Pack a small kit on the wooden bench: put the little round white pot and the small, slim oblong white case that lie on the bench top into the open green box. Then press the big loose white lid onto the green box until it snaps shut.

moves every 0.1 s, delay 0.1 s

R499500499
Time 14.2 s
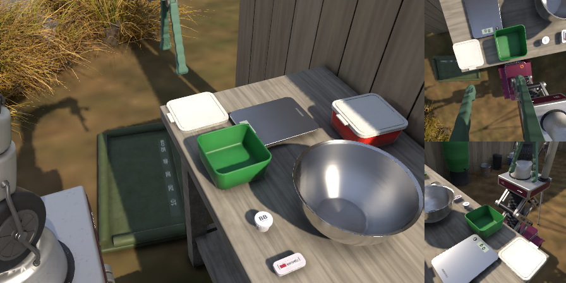C543 R478608428500600500540500408096e429517356

R501501496
R505504490500500500493
R511508482
R517512476
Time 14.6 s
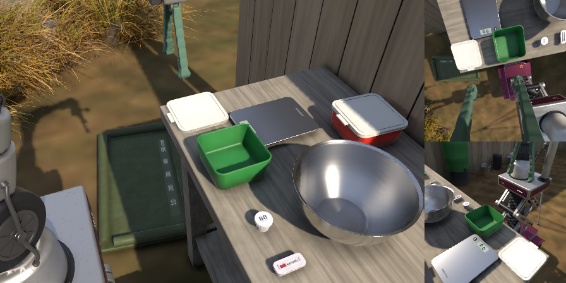C543 R481610424500600500540500408089e429517355

R522515470
R526517466
R528517464
R529518464500500499493
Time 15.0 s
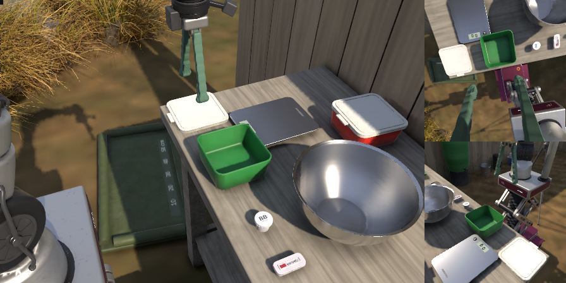C543 R492617410499600500540500408089e433516351

R529518464
R528517464
R528517464
R528519464499500500493
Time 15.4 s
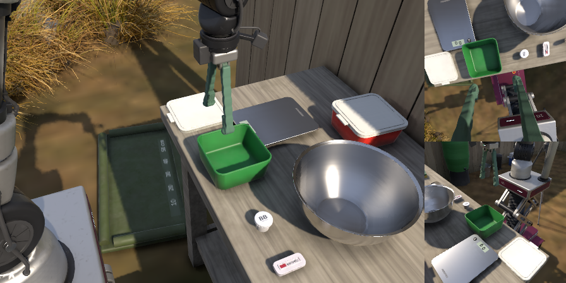C543 R505626395500600500540500408082e438517349

R529521465
R529523466500500499500
R527525468
R524529469500500499493
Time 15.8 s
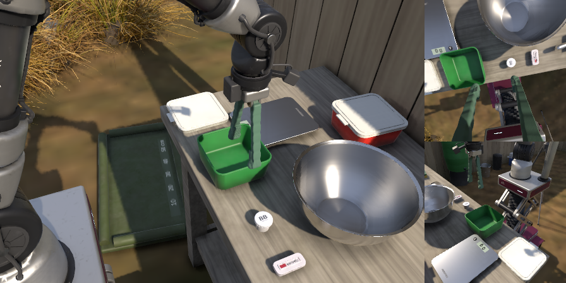C543 R517635382500600500540500408075e445519350

R521534472
R517537476
R513537482
R508535488
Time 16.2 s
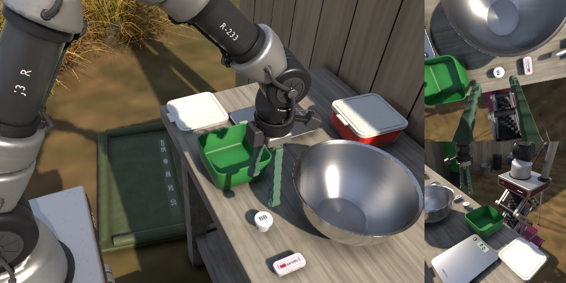C543 R527652370499600500540500408068e461526351

R504530493
R501522497
R499512500
R499504500
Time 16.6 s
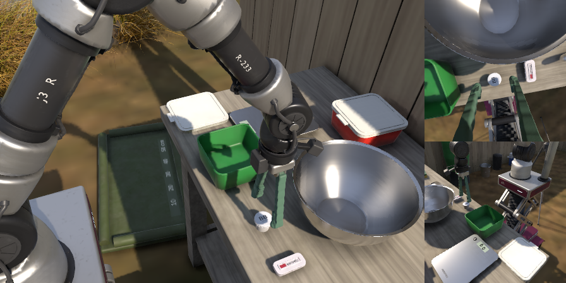C543 R528662368500600500540500408068e466530353

R499500500
hold
hold
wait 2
R497498499
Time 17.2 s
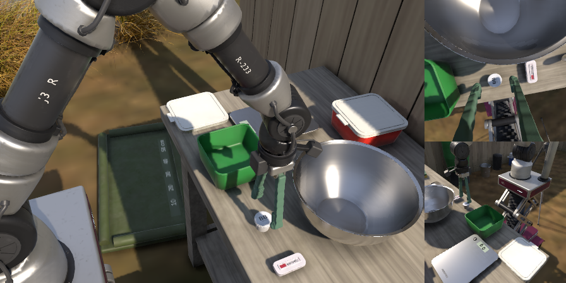C543 R528663368500600500540500408068e467531353

hold
hold
hold
R499506499
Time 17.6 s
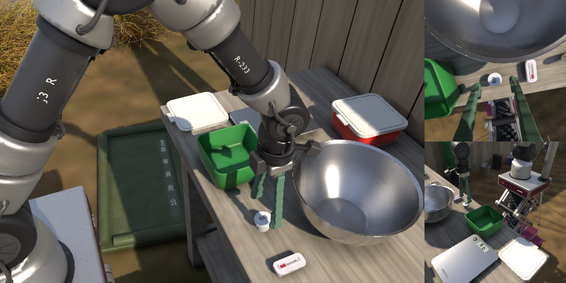C543 R528663368500600500540500408068e467531353

R499514499500500500492
R499522500
R500526500
R499523499
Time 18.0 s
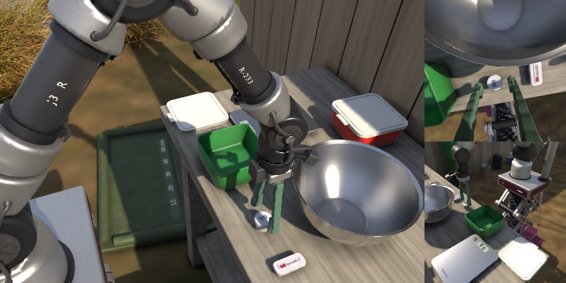C543 R528670369500600500540500408060e470533354

R499516499
R498508500
hold
hold
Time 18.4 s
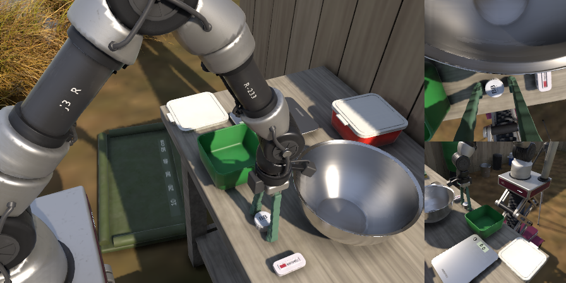C543 R528676368500600500540500408060e475538356

R499498499500500500473
hold
R499499500
hold
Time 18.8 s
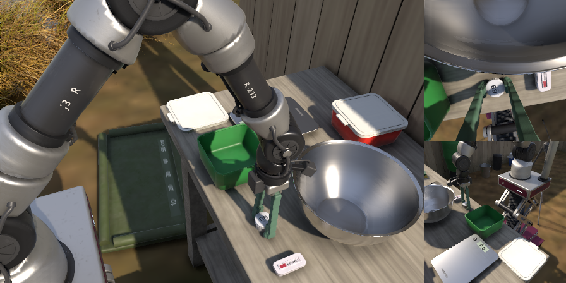C543 R528676368500600500540500408038e475538356

hold
R499500499500500500492
hold
hold
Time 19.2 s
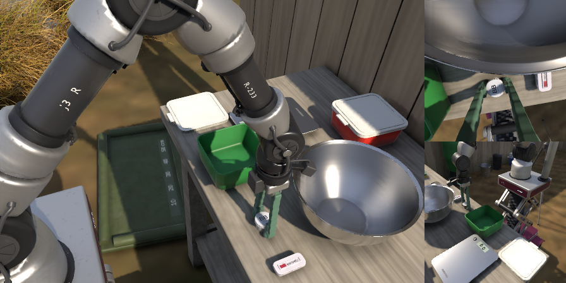C543 R528676368500600500540500408038e475538356

R499491500
R498481500
R497468501e492496506
R497459504e488493506
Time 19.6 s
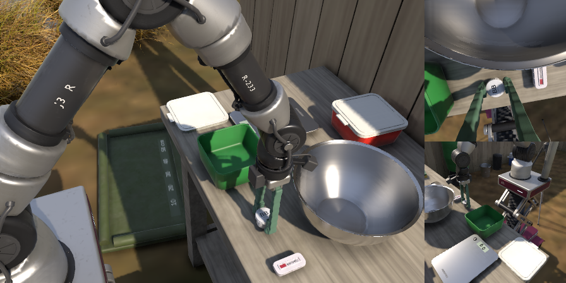C543 R528669369500600500540500408038e470534355

R497456513e487494506
R496458523e490497510
R492468537e495504518
R490481547
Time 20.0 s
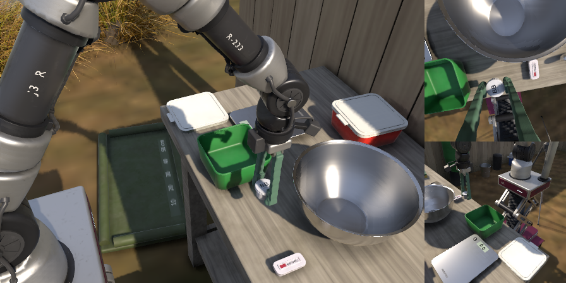C543 R526651379500600500540500408038e459527356

R491494551
R492499551
R491501551
R490502551
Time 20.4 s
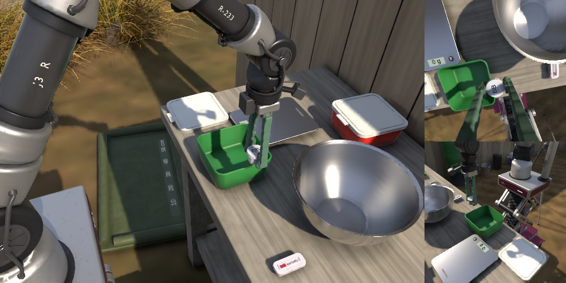C543 R523650401499600499540499408038e458531367

R491504548
R492506542
R494507531
R495507520
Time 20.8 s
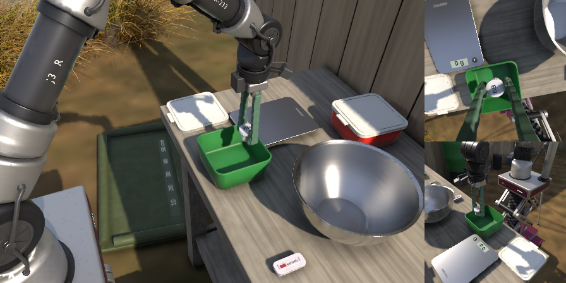C543 R520653420500600499540499408038e458537376

R497503509
R498500502
hold
hold
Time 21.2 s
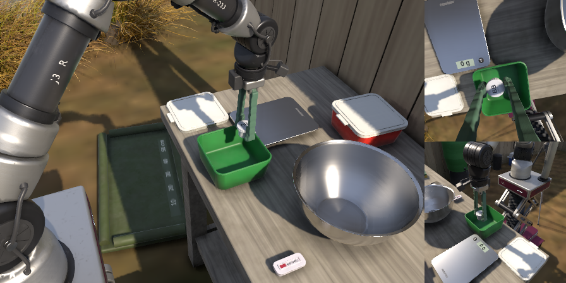C543 R519654422500600500540500408038e458538378

hold
R499506499500501499500
R499515499
R498526499
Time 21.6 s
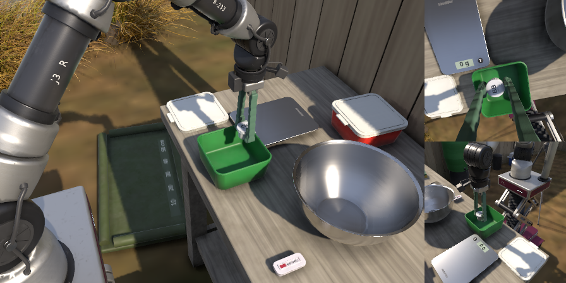C543 R520657422500600500539499408038e458539379

R498532497
R498531497
R498527498
R498520498
